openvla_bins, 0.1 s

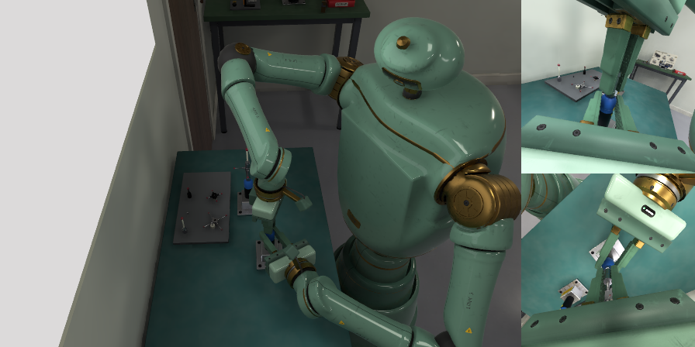R 22 126 967, 1 71 71, -33 67 -67, 12. L 22 150 991, -48 -53 69, 87 -35 34, 24. Base. Camera 895, -1 -71 -70

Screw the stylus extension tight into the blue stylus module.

128 128 128 128 159 159 22 128 128 128 128 128 128 1 128 128 128
